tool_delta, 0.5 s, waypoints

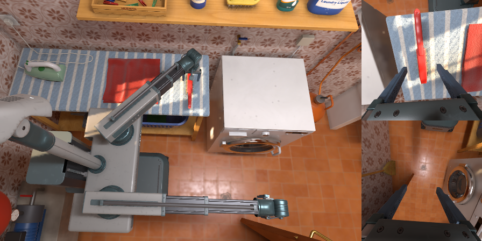R 445 1251 -38, 0 100 0, 3 0 100, 80. L 94 1251 704, 0 100 0, -100 0 3, 80. Camera 1400, 2 95 33, 100 -2 0

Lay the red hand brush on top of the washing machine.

R499499601500500500500 L499500600
